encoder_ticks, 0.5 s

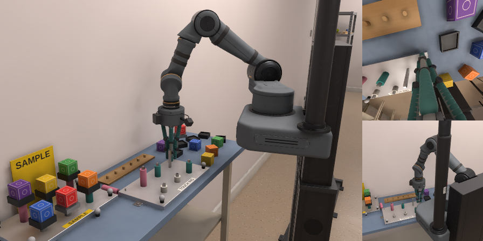R joints 75 -99 46 112 -6 25 0, 423 -8 31, 0 0 -100, 29 -96 0, 16. Torso joints 796. Base. Camera 46 1133 543, 27 -92 -29, -96 -28 0
2898,925,2567,3326,1977,2335,2052,16,796,0,0,2048

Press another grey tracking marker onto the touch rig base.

2897,926,2569,3325,1977,2333,2053,27,797,0,0,2048
